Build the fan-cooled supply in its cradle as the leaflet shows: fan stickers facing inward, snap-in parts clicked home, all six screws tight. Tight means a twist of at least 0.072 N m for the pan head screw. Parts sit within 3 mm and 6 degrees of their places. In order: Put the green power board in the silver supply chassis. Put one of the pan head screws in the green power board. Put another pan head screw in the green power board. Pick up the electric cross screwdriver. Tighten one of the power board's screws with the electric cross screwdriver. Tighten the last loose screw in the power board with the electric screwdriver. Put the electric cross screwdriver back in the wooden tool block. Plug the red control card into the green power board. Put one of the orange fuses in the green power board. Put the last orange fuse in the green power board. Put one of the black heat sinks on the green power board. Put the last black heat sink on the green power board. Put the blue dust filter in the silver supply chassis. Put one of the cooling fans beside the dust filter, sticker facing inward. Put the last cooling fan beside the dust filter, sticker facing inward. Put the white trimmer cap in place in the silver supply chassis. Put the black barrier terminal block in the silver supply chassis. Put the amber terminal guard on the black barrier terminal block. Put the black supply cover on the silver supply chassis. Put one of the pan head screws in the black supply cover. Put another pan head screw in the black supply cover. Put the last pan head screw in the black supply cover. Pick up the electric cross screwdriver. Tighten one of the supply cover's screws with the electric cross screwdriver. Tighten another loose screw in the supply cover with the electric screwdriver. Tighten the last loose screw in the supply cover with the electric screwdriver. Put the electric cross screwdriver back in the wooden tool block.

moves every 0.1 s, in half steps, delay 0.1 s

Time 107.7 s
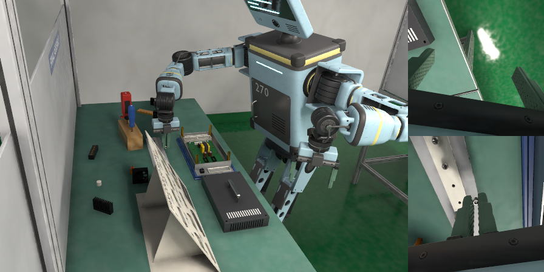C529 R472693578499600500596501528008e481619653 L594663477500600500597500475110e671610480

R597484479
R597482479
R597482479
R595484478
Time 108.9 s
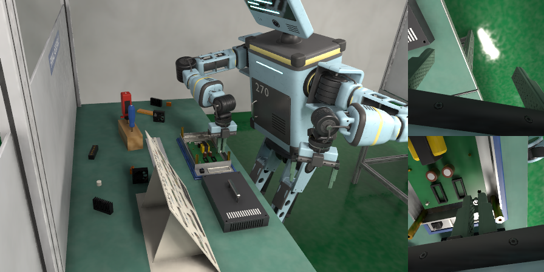C529 R528691566500600500596500529008e487622631 L594664477500600500597500475110e671610480

hold
hold
hold
R497520496
R496536495
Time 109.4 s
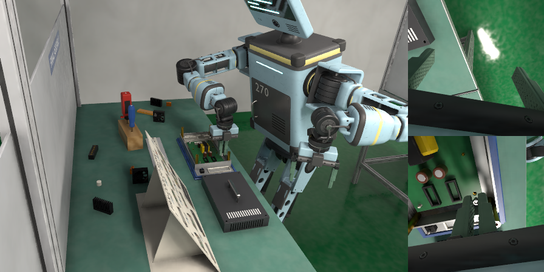C529 R529693566500600499596500529008e488625630 L594664477500600500597500475110e671610480

R497528496
hold
hold
hold
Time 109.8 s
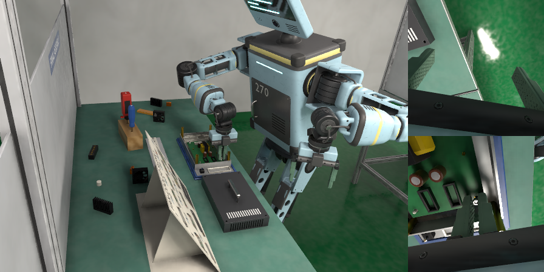C529 R529698565500600500596500529008e488627630 L593664477500600500597500475110e671610480

R500502500
R500504500
R500506500
R500506500
R500506500
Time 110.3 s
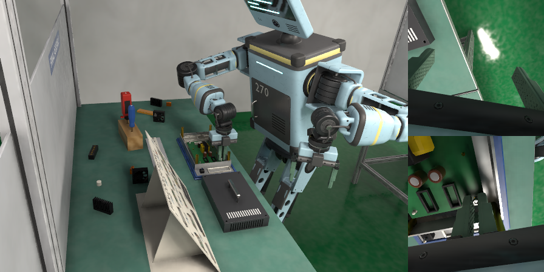C529 R529698565500600500596500529008e488627630 L594664477500600500597500475110e671610480

R500506500
R500506500
R500500500
hold
hold
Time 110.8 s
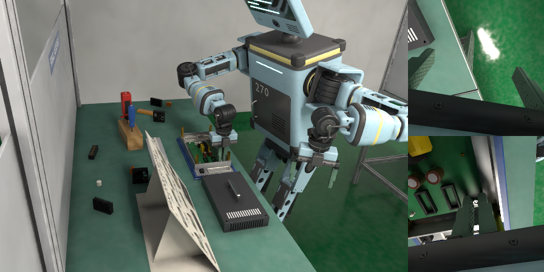C529 R529699565500600500596500529008e489628630 L594664477500600500597500475110e671610480

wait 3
R500500500500500500515
R500500500500500500508
hold
hold
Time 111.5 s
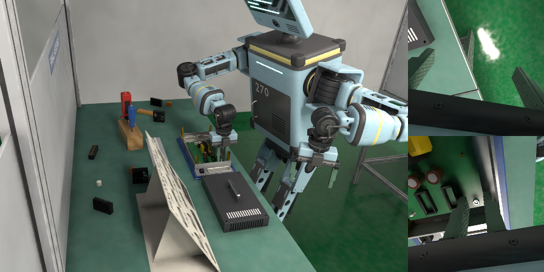C529 R529700565500600500596500529017e489628630 L594664477500600500597500475110e671610480

hold
hold
R500482500
R500466500
R500474500
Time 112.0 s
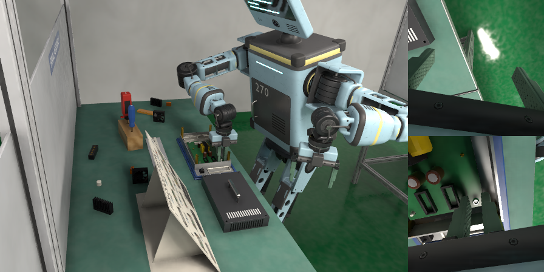C529 R529698565500600500596500529016e488627630 L594664477500600500597500475110e671610480

R500492500
hold
hold
R497472501500500500540
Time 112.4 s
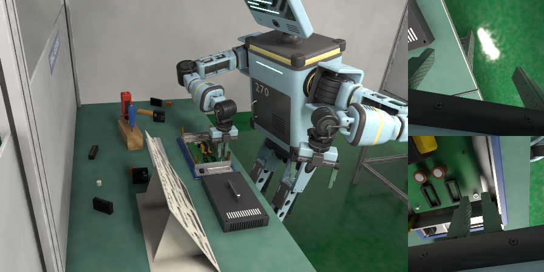C529 R529695565500600500596500529016e488626630 L594664477500600500597500475110e671610480

R494442503500500500540
R476422512499500502540
R458420523500498500531
R435434533
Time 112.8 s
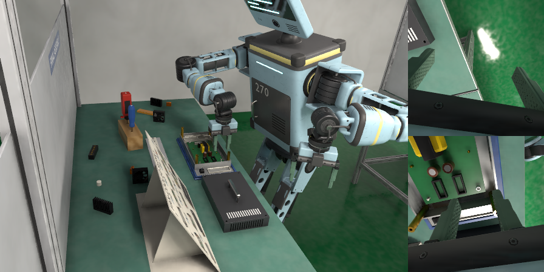C529 R525682567500600499596501529060e485617635 L594664477500600500597500475110e671610480

R419452541500498500500e478462570
R413462544500498500500
R410464545500496500500
R409466547
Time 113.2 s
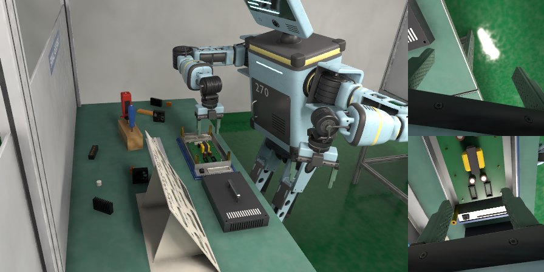C529 R508671576500600499595500531070e481611651 L593664477500600500597500475110e671610480

R409466547502498501500
R410466545500498500500
R408466544500498500500e502478556
R410466545500496500500
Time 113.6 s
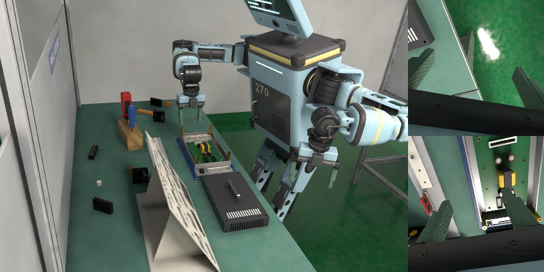C529 R488664586500600499595500533070e480607665 L594664477500600500597500475110e671610480

R410466545
R410466545502498501500
R408464546501498503500
R410466545
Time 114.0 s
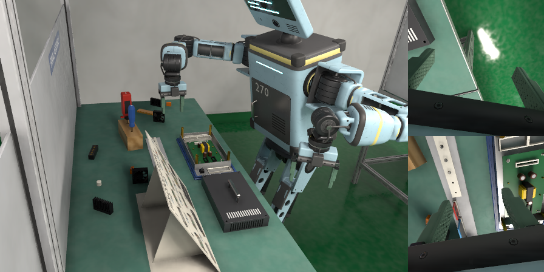C529 R469656596500600500594500535070e481604673 L594664477500600500597500475110e671610480

R409466547500498500500e504482518
R408466544500496500500
R408466546
R410466545501498503500
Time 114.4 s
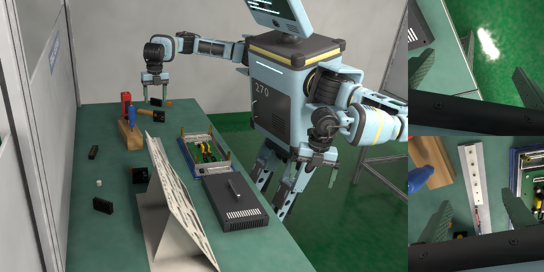C529 R449649606501600500593499537070e482601676 L594664477500600500597500475110e671610480

R410464545501498503500
R408466544501496503500
R412472541
R429488535
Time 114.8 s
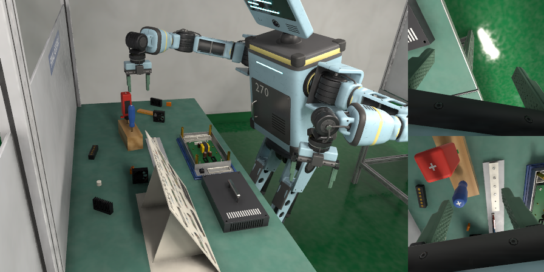C529 R429641616500600500592500539070e482598671 L594664477500600500597500475110e671610480

R450506526
R473510513501498503500
hold
hold
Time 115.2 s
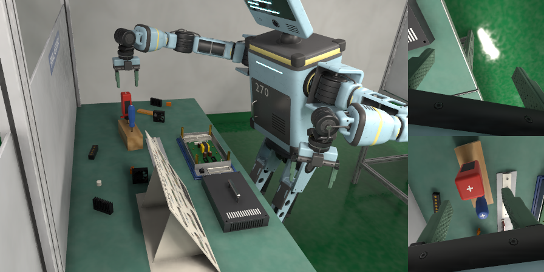C529 R420642620500600500592500540070e481599667 L593664477500600500597500475110e671610480

R500500500500500500500
hold
hold
R497522501e498502499
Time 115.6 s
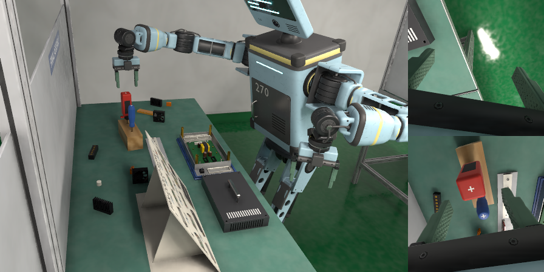C529 R420641620500600500592500540070e481599667 L594664477500600500597500475110e671610480

R492544502503498499500
R489560503503496499500
R492568502
R495566502502498501500
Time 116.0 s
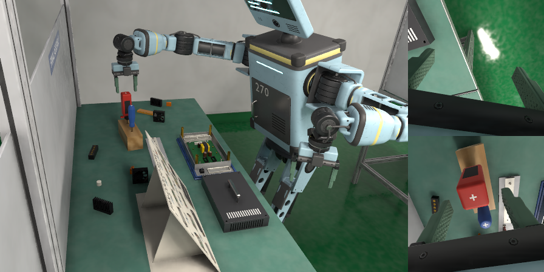C529 R419651621500600501591499541070e481603666 L594664477500600500597500475110e671610480

R496560503
R500550500
R500542500
R500524500
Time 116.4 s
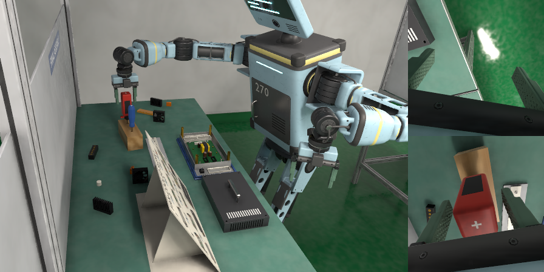C529 R418662621500600502591499542070e481608666 L594664477500600500597500475110e671610480

R500508500
hold
hold
R500500500500500500460
R500500500500500500460
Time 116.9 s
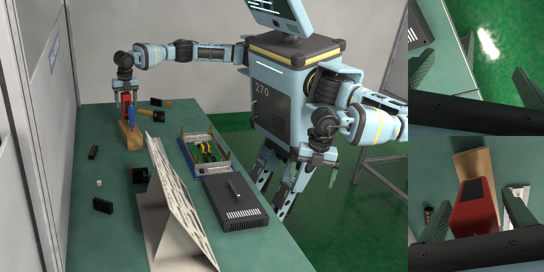C529 R418666621500600502591499542070e481609666 L594664477500600500597500475110e671610480

R500500500500500500460
R500500500500500500460
R500500500500500500460
R500500500500500500490
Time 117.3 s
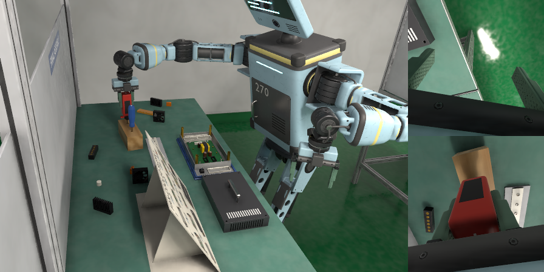C529 R418666621500600502591499542042e481609666 L594664477500600500597500475110e671610480

R500500500500500500490
R500500500500500500490
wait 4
R500484500
R500468500
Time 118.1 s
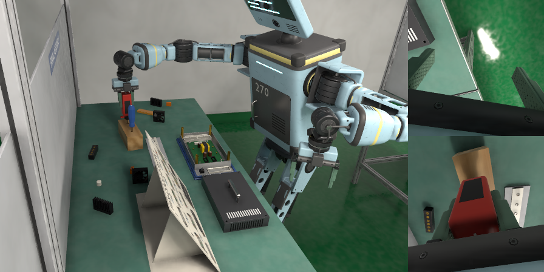C529 R418665621500600502591499542042e481609666 L593664477500600500597500475110e671610480

R500448500e500470500
R500436500
R500428500
R503426499
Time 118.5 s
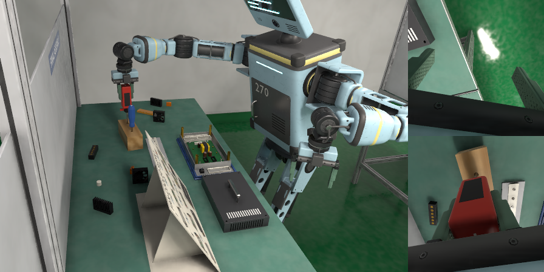C529 R418652621500600502591499542042e481603666 L593664477500600500597500475110e671610480

R523426499
R544432498
R561452501498502499500
R567476502e509488555
